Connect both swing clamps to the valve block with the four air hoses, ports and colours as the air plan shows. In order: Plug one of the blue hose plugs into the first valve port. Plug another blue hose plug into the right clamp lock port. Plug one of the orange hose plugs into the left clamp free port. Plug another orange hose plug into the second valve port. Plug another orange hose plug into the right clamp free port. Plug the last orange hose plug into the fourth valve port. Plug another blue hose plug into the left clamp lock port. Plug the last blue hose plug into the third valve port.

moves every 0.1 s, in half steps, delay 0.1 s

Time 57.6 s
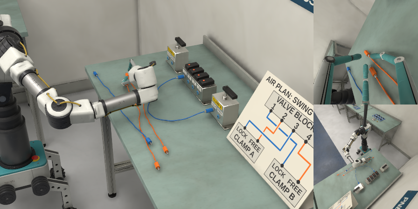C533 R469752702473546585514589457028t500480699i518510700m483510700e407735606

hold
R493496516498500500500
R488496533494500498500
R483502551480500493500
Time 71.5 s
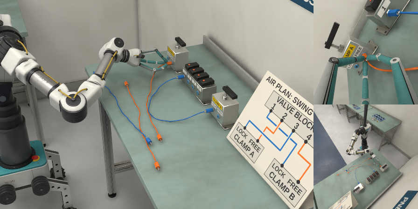C533 R509751728585538536465593485016t500485699i512506699m487507699e417738618

Rt500498500i502502500m498501500
hold
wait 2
R489474491500502500500t500498500i502501500m498501500
R480452475500508500500
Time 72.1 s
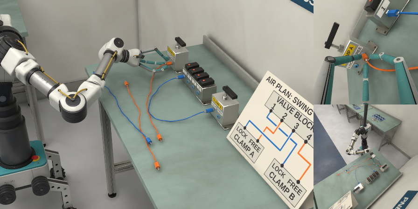C533 R508751728585538536465593485024t500481699i516509699m484509699e417738618

R473438446500522500500
R469442418498538502500e497472484
R472454398498552502500e499478488
R475468387498558502500e504482498
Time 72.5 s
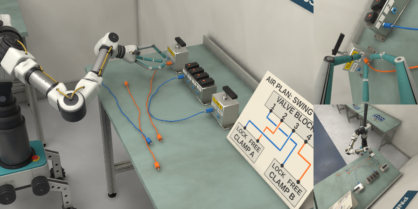C533 R505742717589538524463592490028t500480699i518510699m482510699e417733616

R479482383500562504500
R483488381500564504500
R487492381500564504500
R487496381500564502500e508476502
